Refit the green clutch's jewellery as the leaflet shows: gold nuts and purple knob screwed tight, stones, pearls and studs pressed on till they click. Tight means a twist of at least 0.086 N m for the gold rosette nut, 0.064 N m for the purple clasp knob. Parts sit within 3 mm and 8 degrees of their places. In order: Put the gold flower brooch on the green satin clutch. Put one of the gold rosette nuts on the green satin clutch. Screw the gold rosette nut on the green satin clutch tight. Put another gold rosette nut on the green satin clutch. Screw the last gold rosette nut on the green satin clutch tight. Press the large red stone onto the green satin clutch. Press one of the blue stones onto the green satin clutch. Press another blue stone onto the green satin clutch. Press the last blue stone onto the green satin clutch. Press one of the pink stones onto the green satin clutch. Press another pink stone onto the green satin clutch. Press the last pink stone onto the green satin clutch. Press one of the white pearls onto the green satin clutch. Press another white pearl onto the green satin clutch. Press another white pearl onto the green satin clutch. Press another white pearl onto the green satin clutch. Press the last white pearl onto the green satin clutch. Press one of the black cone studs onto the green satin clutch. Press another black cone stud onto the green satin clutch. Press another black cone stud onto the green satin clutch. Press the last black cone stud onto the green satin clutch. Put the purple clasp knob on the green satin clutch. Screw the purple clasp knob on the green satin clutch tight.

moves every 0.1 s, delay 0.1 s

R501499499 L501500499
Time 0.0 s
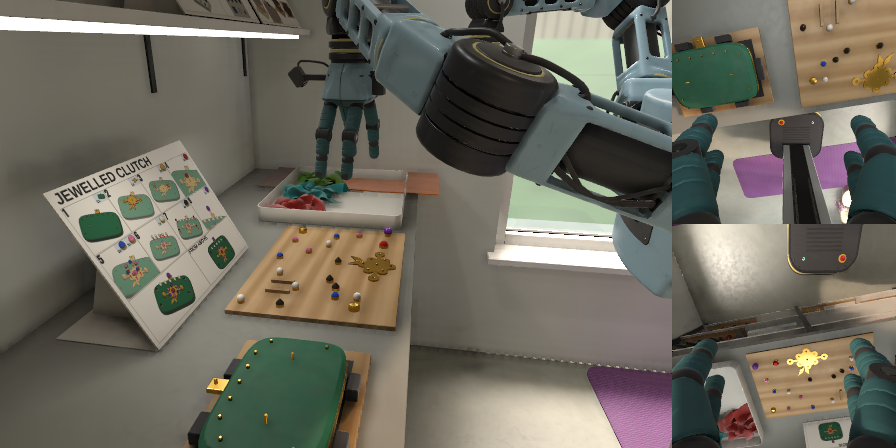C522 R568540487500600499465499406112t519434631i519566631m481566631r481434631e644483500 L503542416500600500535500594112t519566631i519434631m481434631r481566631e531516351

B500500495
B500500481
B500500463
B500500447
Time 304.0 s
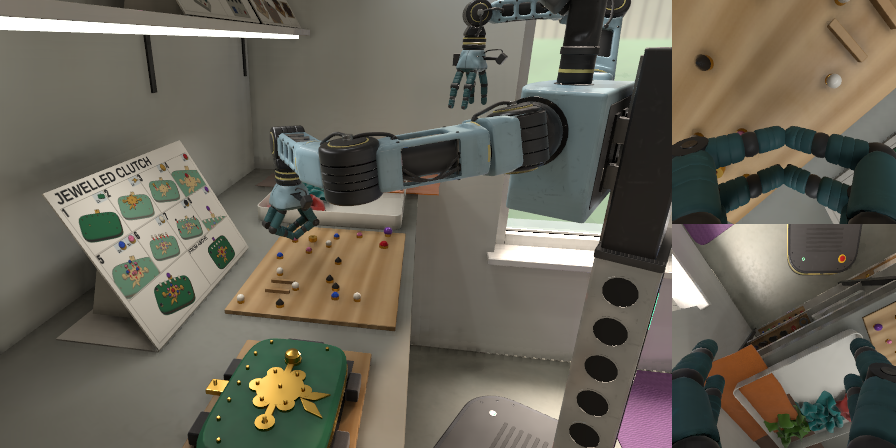C522 R588540578500600499438499422112t519434631i519566631m481566631r481434631e664484566 L473606488500600500416500446000t519507608i519495608m481494610r481505610e505547420

L499494448500474500500m500511492
L498495448500474500500t500495497
L498496448499474499500
L498495449499475499500
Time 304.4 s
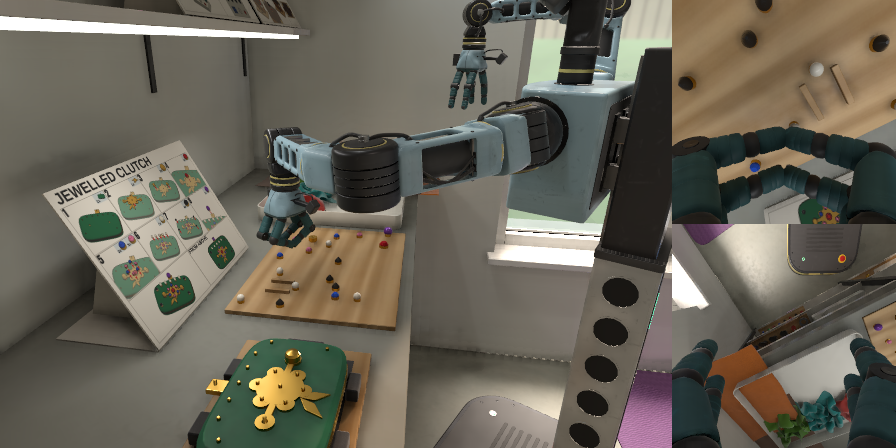C522 R588540577500600499438499422112t519434631i519566631m481566631r481434631e664484566 L472604471500600501435500424000t519506608i519495608m481495609r481505609e510545406

L499496449499475499500
L500496449500475500500
L501495448500475500500
L502495448500475500500
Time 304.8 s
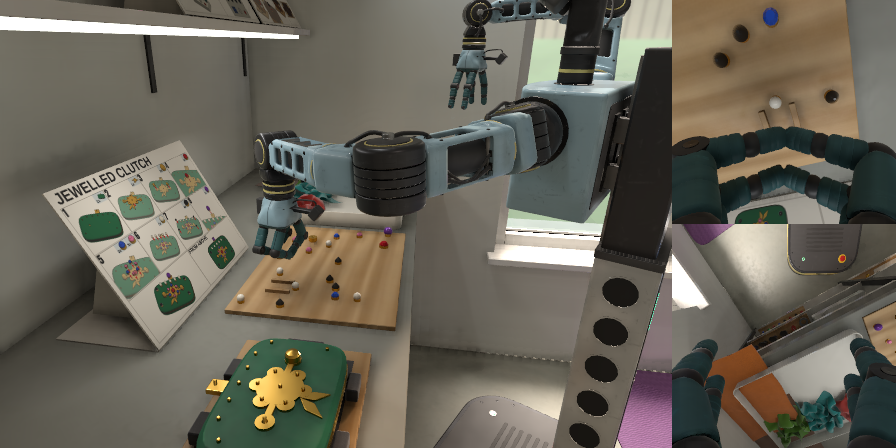C522 R588540578500600499438499422112t519434631i519566631m481566631r481434631e664484566 L472603455500600500458501409000t519506608i519495608m481495609r481505609e516542395

L501495447499474500500
L500495447499474499500
L500495447499475499500
L501495447500475500500
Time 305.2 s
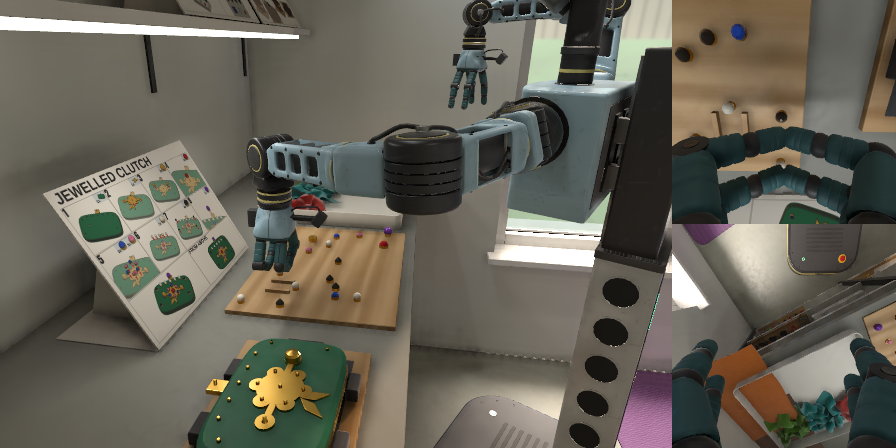C522 R588540577500600499438499422112t519434631i519566631m481566631r481434631e664484566 L472602438501600500486501401000t519506608i519495608m481495609r481505609e525539385

L502496448500475500500
L502496447500475500500
L503497447499475500500
L504497447499475500500
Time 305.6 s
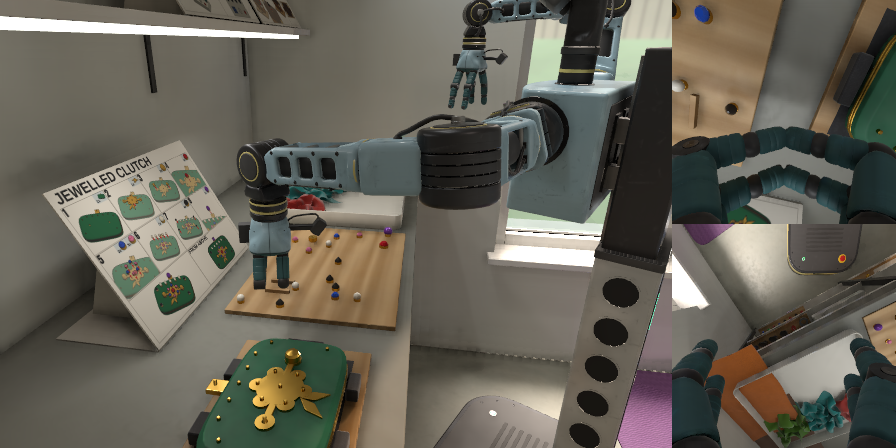C522 R588540577500600499438499422112t519434631i519566631m481566631r481434631e664484566 L472600421501600501514501401000t519506608i519495608m481495609r481505609e534535378

L504497447499474500500e524494487
L505496448500474500500
L505497449500475500500
L506498449500475500500
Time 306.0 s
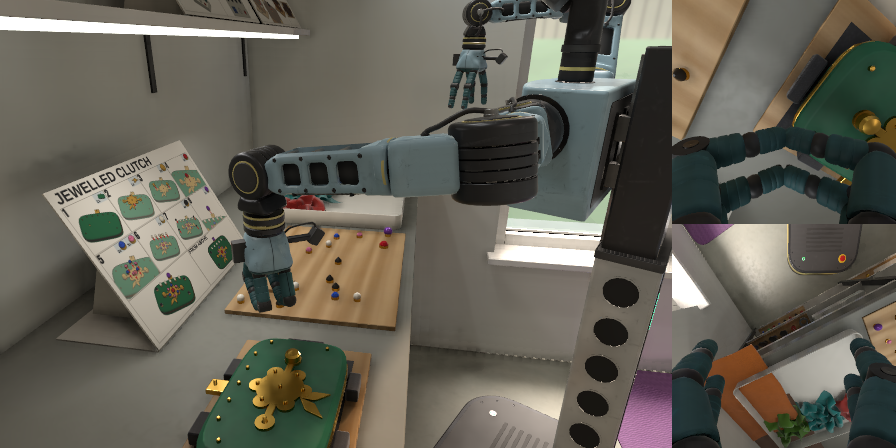C522 R588540577500600499438499422112t519434631i519566631m481566631r481434631e664484566 L473600403500600501542501409000t519506608i519495608m481495609r481505609e542532374

L505498449499475500500
L505498449499474500500
L505498450499475500500
L505498450500475500500
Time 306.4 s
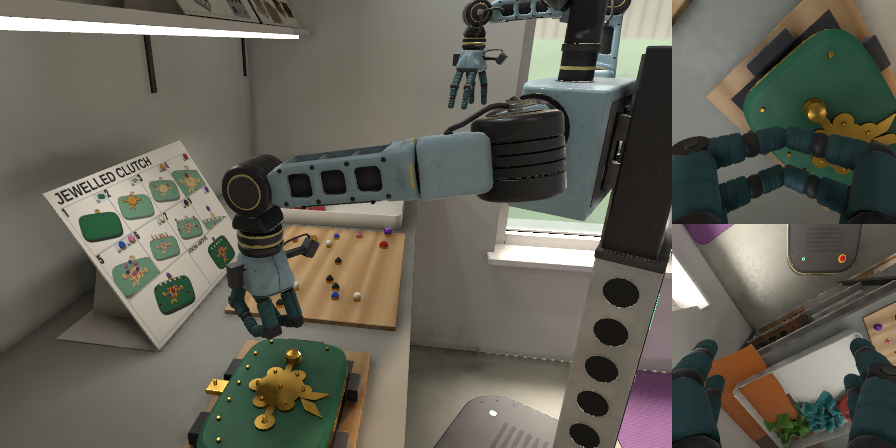C522 R588540577500600499438499422112t519434631i519566631m481566631r481434631e664483566 L474599387500600501566500425000t519506608i519495608m481495609r481505609e547531372

L505498450500475500500e509501497
L505499450500475500500
L505502450499474500500
L505504451499475500500
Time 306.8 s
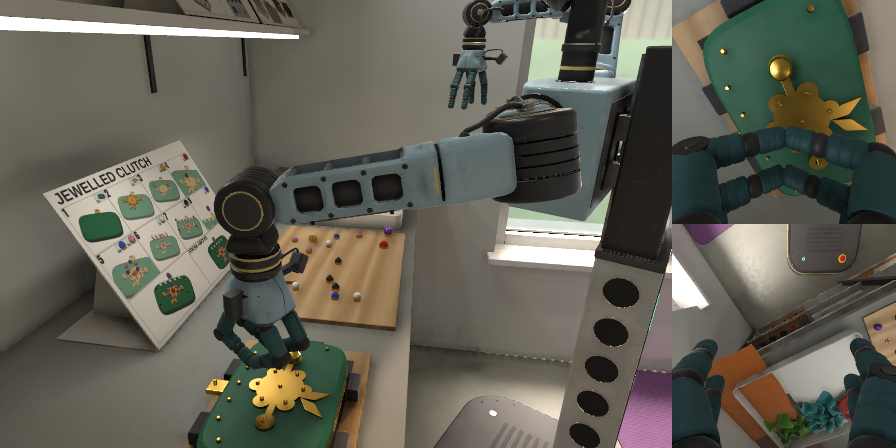C522 R588540577500600499438499422112t519434631i519566631m481566631r481434631e664483566 L475599371500600502584501446000t519506608i519495608m481495609r481505609e550530371

L505506455499479500500
L505509461499485501500
L504512471499491501500
L502515479
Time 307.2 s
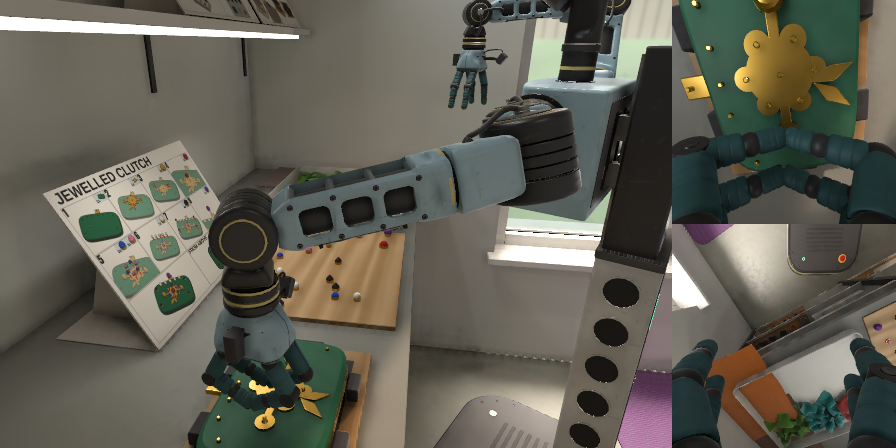C522 R588540577500600499438499422112t519434631i519566631m481566631r481434631e664483566 L477602356500600502594500466000t519506608i519495608m481495609r481505609e550531371

L501514488
L501512494
hold
hold
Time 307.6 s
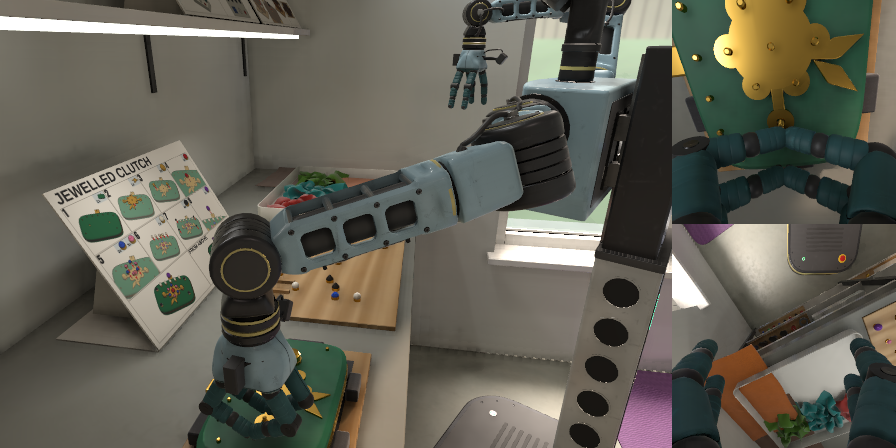C522 R588540577500600499438499422112t519434631i519566631m481566631r481434631e664483566 L477606352500600501595500469000t519506608i519495608m481495609r481505609e549532371

L501500500
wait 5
L502499501
hold
L502499501
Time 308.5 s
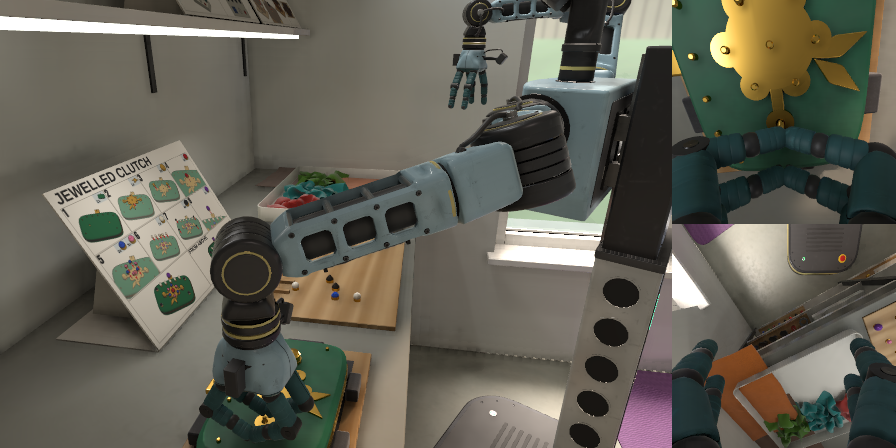C522 R588540577500600499438499422112t519434631i519566631m481566631r481434631e664483566 L477607352500600501595501469000t519506608i519495608m481495609r481505609e548532371

hold
hold
L501489501
L501480501e504499499
L501472500e506498499
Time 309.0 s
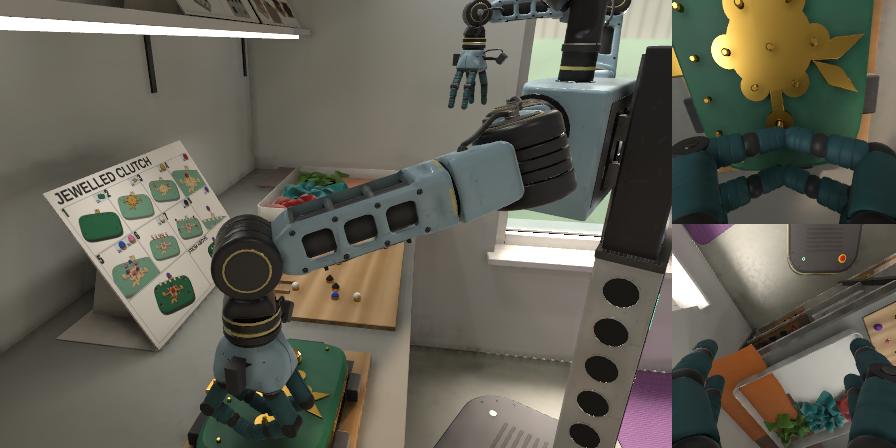C522 R588540577500600499438499422112t519434631i519566631m481566631r481434631e664483566 L477606352500600501595500469000t519506608i519495608m481495609r481505609e549532371

L502471500
L501478500
hold
L501495500
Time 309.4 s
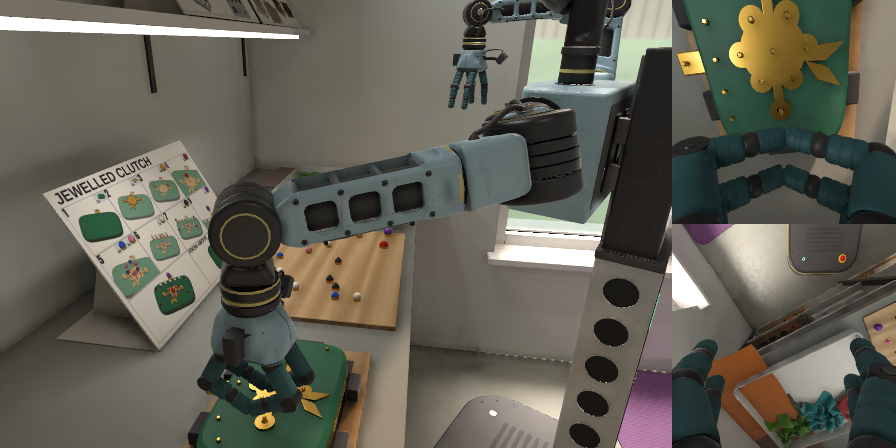C522 R588540577500600499438499422112t519434631i519566631m481566631r481434631e664484566 L477598352500600501595501469000t519506608i519495608m481495609r481505609e551531371

hold
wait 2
Lt500497500i500506498m500509496r500491496
Lt500507512i500494513m500496511r500504511
Lt500529523i500468525m500469523r500531523
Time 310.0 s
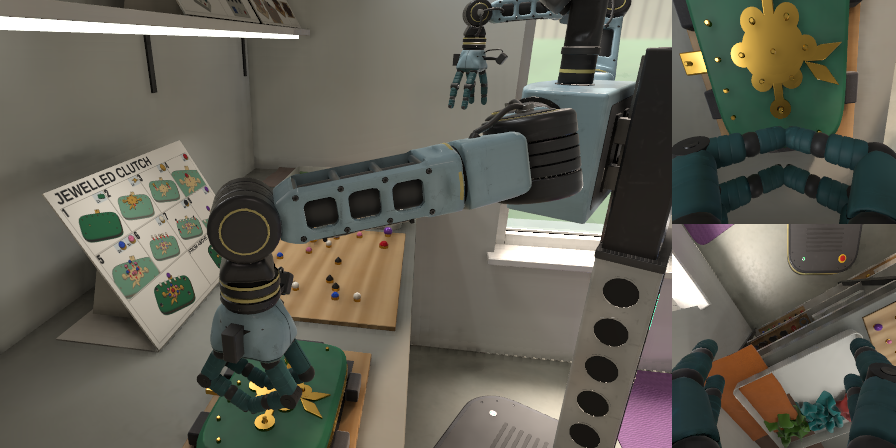C522 R588540577500600499438499422112t519434631i519566631m481566631r481434631e664484566 L477597352500600501595501469000t519507609i519495609m481495611r481506611e551531371

Lt500553521i500447522m500447520r500552520
Lt500550510i500447511m500447511r500553511
Li500466501m500466501r500534501
Li500482497m500483498r500517498
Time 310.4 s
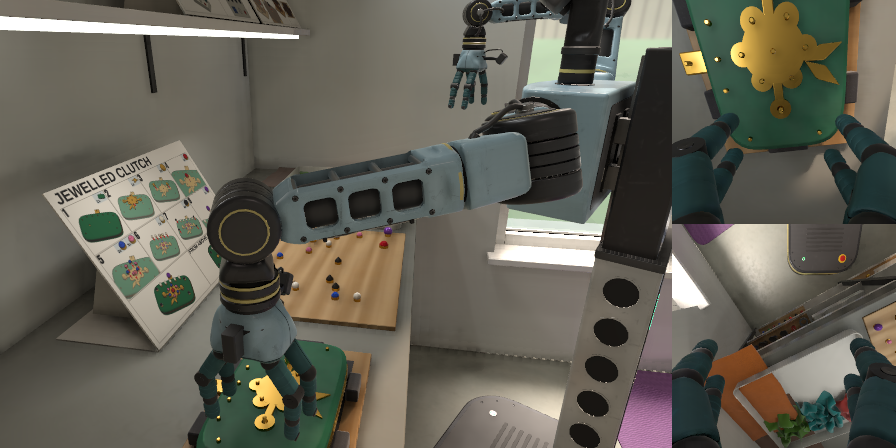C522 R588540577500600499438499422112t519434631i519566631m481566631r481434631e664484566 L477597352500600501595500469097t519559633i519446634m481446634r481554634e551531371

Lt500504499m500492498r500508498
hold
Re500494501 L501499503t500488500i500510499m500510499r500490499e499494500
L501500508t500488500r500489499
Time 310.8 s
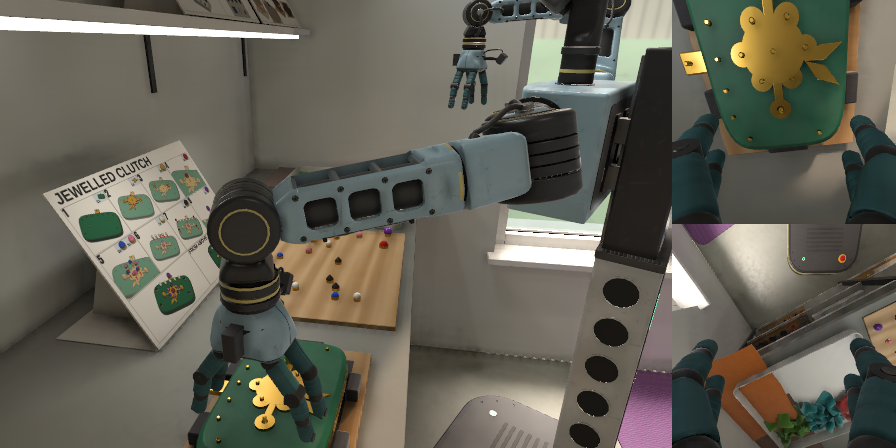C522 R588540577500600499438499422112t519434631i519566631m481566631r481434631e664484566 L477597352500600501595500469112t519565631i519435632m481435632r481565632e551531371

L502500515t500489499i500510499m500510499r500490499
L503501522t500490499i500510499m500510499r500490499
L504500529500504500500t500488500i500512500m500511500r500489500
L504500536500510500500t500487500i500512500m500512500r500488500
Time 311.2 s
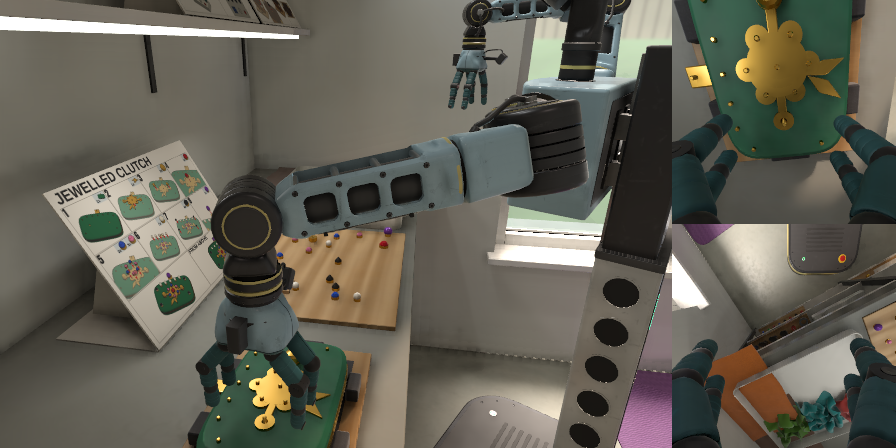C522 R588540577500600499438499422112t519434631i519566631m481566631r481434631e664483566 L477597357500600500595500469084t519549631i519449631m481449631r481551631e551528371

L505500541500516500500t500487500i500512500m500512500r500488500
L505500543500521500500t500488500i500512500m500512500r500488500e506499499
L506500544500523500500t500488500i500512500m500512500r500488500e504501499
L507501544501524500500t500488500i500512500m500512500r500488500
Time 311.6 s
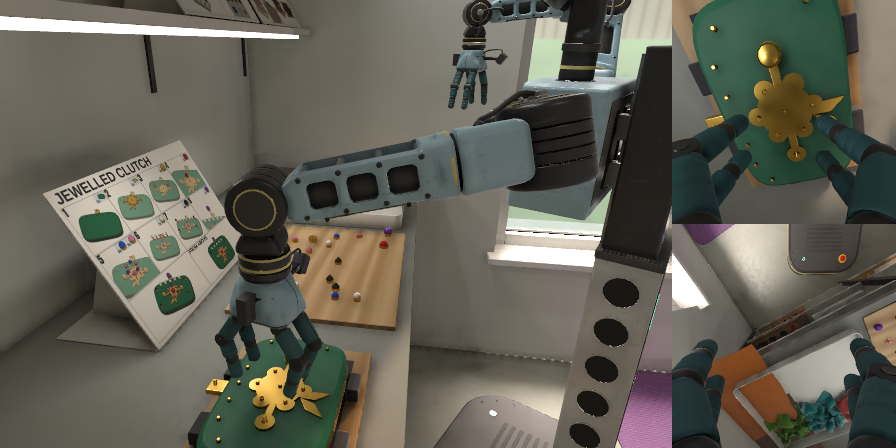C522 R588540577500600499438499422112t519434631i519566631m481566631r481434631e664483566 L478598370500600500588500452054t519533631i519463631m481463631r481537631e554527370

L508500544501525500500t500495500i500512500m500512500r500488500
L508500543501525500500t500495500i500505500m500505500r500495500
L508500543500525500500i500505500m500505500r500495500
L507500544500524500500t500496499i500505499m500505499r500495499
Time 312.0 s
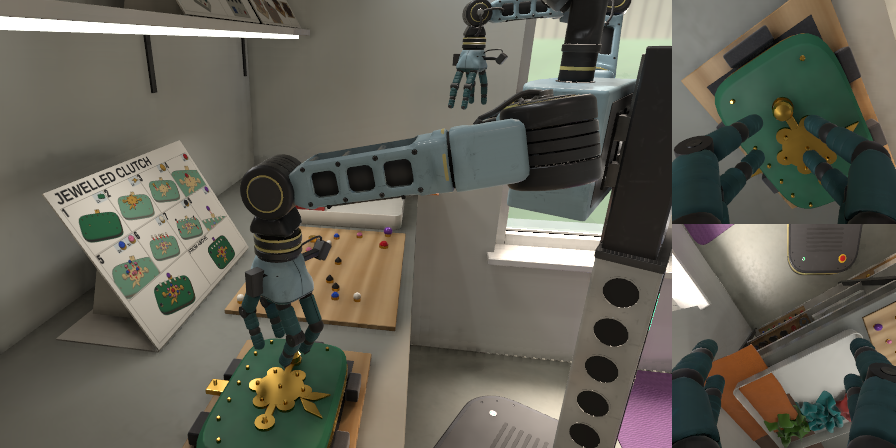C522 R588540577500600499438499422112t519434631i519566631m481566631r481434631e664483566 L480598384499600500571500430034t519524631i519474631m481474631r481526631e555527370

L506500545500524500500t500490497i500516495m500516495r500484495
L505499544501524500500t500497499i500505499m500505499r500495499e490505502
L504500543501524500500t500503501i500498501m500498501r500502501
L504500543501524500500
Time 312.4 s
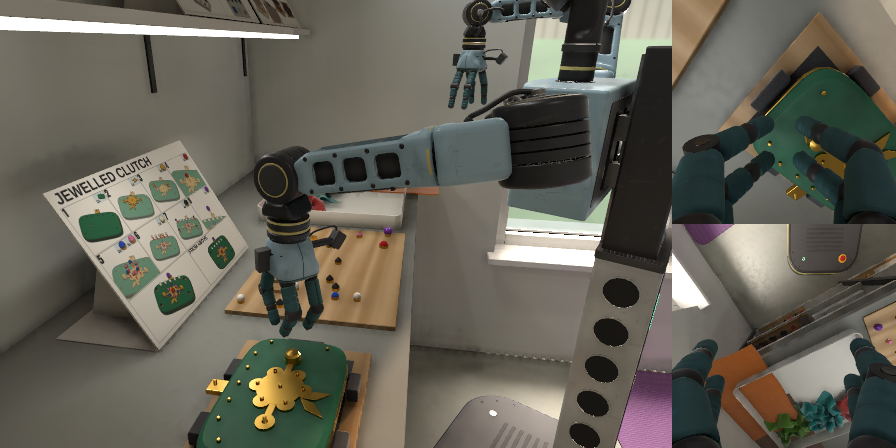C522 R588540577500600499438499422112t519434631i519566631m481566631r481434631e664483566 L482598398499600500550500413018t519518629i519483629m481483629r481517629e553527371

L505501543500524500500
L505500543500525500500
L505500542500525500500
L505500541501524500500
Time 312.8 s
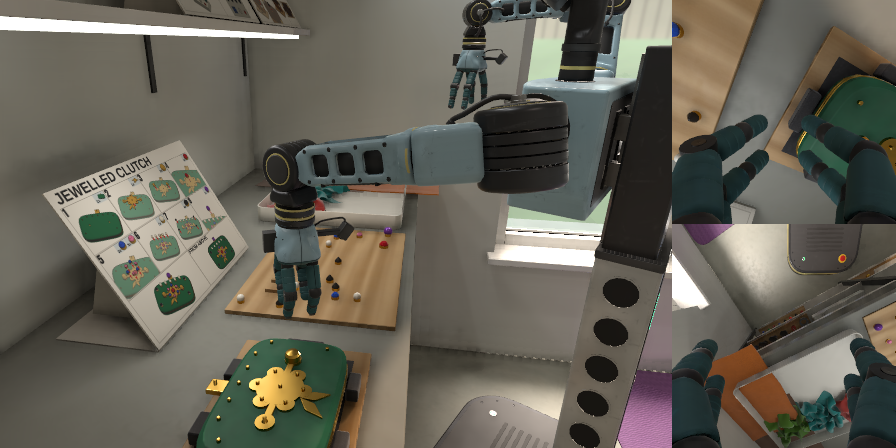C522 R588540577500600499438499422112t519434631i519566631m481566631r481434631e664483566 L483599412499600500525500403028t519523631i519478631m481478631r481522631e548528372

L504500541501524500500
L504500541501524500500
L503500542500525501500
L503500543500525501500
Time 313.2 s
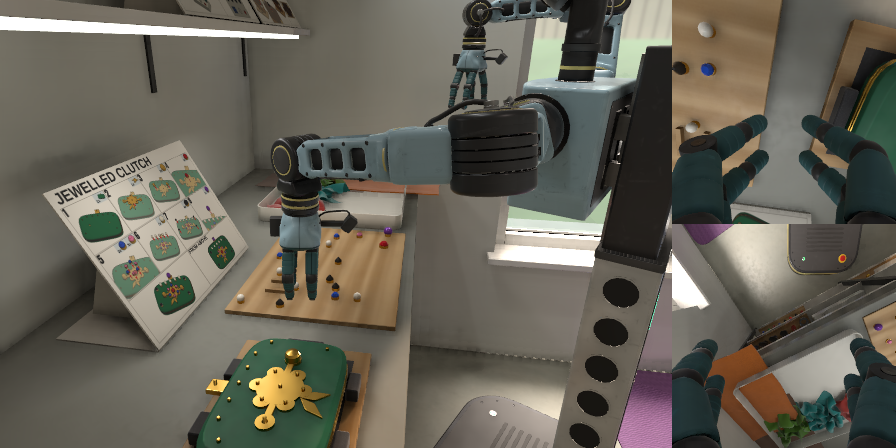C522 R588540577500600499438499422112t519434631i519566631m481566631r481434631e664483566 L484599426500600500497500400029t519523631i519478631m481478631r481522631e541530374

L503501543500524501500
L503500542501524500500
L503501542501524500500
L502501542501524500500
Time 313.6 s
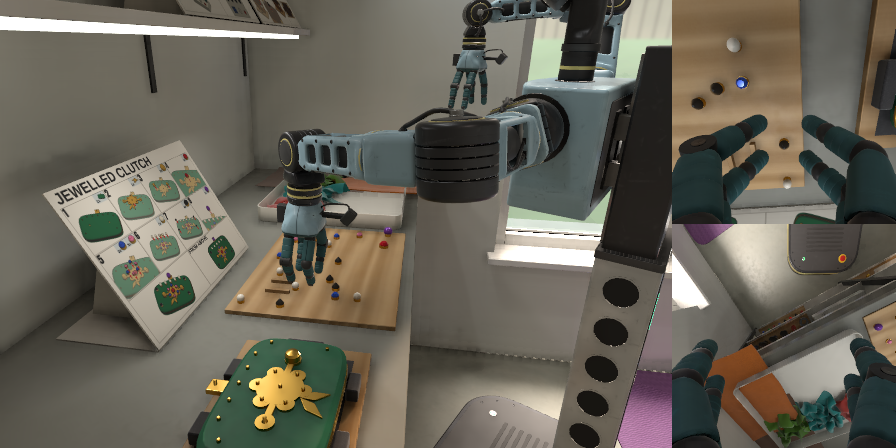C522 R588540577500600499438499422112t519434631i519566631m481566631r481434631e664483566 L484599439499600500470500405029t519523631i519478631m481478631r481522631e533533379

L501502542501524501500
L501502542501524501500
L501501542501525501500
L501501543500525500500
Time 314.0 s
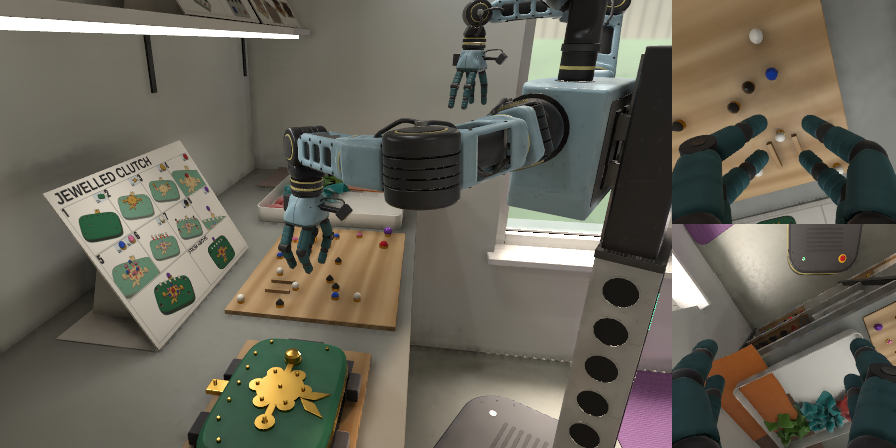C522 R588540577500600499438499422112t519434631i519566631m481566631r481434631e664483566 L485600453499600501446500416029t519523631i519478631m481478631r481522631e525537385

L501501544500525500500e474511530
L501502545500524500500e475510532
L501502545501524501500
L501503544501524501500
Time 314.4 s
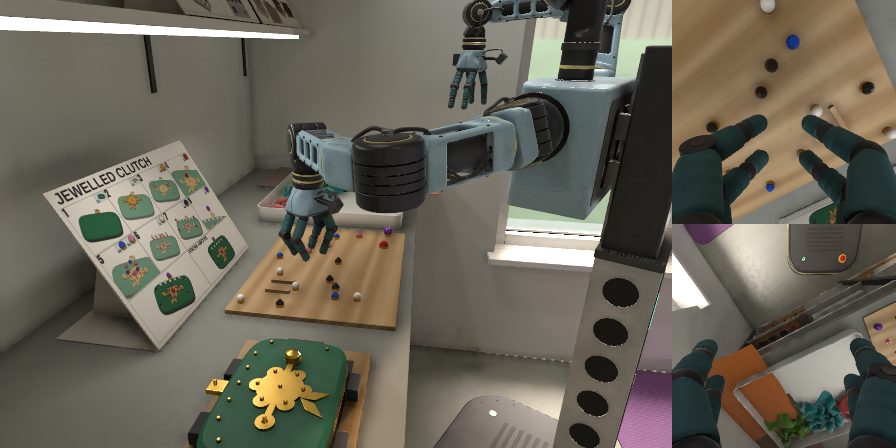C522 R588540577500600499438499422112t519434631i519566631m481566631r481434631e664483566 L484601467500600501424501434029t519523631i519478631m481478631r481522631e516541395

L501503544501524501500
L500503544501524501500
L499503544501524501500
L499504543501524501500
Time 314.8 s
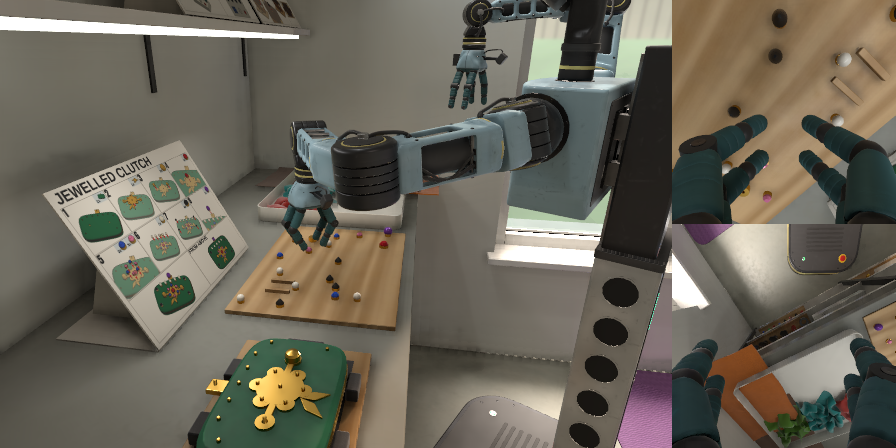C522 R588540578500600499438499422112t519434631i519566631m481566631r481434631e664483566 L484602482500600502410501457029t519523631i519478631m481478631r481522631e509545406

L500505543501524500500
L500507543501524500500
L500508544501525500500
L500509544501525501500
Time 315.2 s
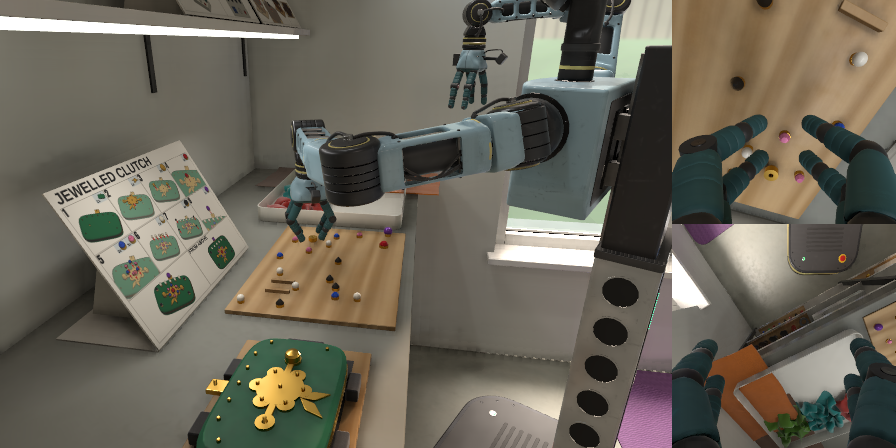C522 R588540578500600499438499422112t519434631i519566631m481566631r481434631e664483566 L484604496501600502401501483029t519523631i519478631m481478631r481522631e505547419

L500510541501522501500
L500512535501516501500
L500513526501510501500
L500514516
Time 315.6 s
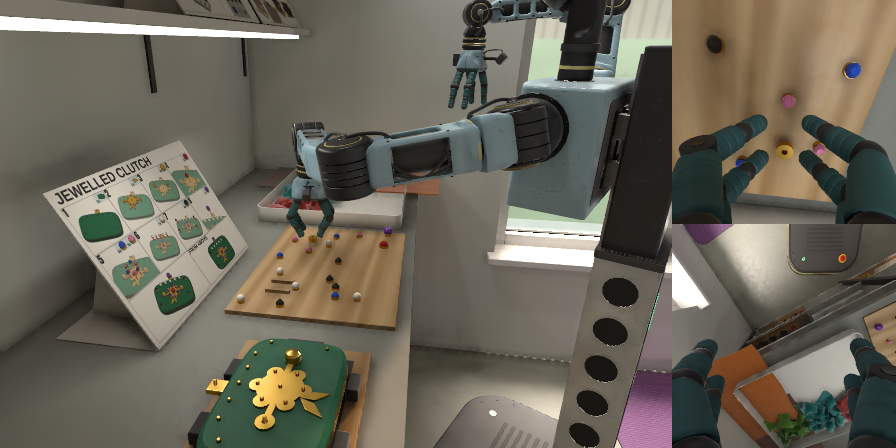C522 R588540578500600499438499422112t519434631i519566631m481566631r481434631e664483566 L483607509501600502400501507029t519523631i519478631m481478631r481522631e504550433

L501511509
L501507503
hold
hold
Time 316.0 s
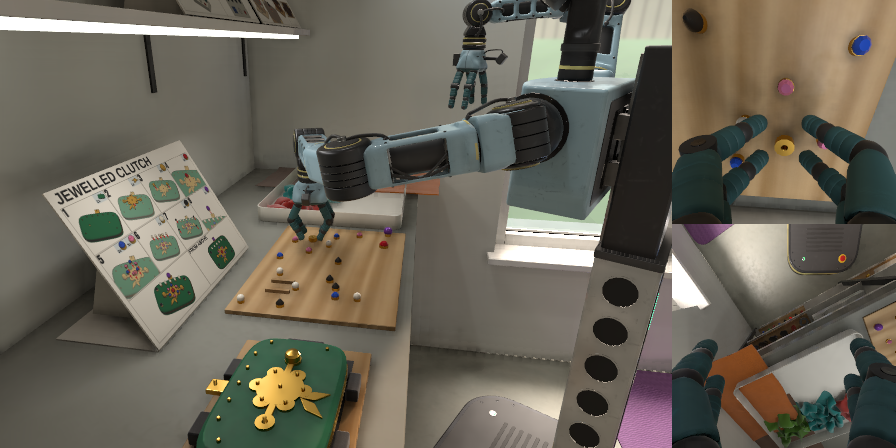C522 R588540578500600499438499422112t519434631i519566631m481566631r481434631e664483566 L483611513501600503400501510029t519523631i519478631m481478631r481522631e504551437

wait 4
L500500499
hold
hold
L501499499
L501499499
hold
hold
L501501500
L501502500
